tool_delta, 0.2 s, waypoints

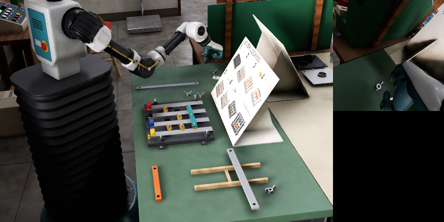R 190 813 1823, 0 100 0, 88 0 47, 16, tips 17 25 106, 17 68 107, 6 44 74, -10 40 66, -21 40 59. Base. Camera 877, -3 51 86, 100 5 0

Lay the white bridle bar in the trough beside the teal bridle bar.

R502501500500501500499t500499500i501501500m500500499r500501500l500500500 B500500500
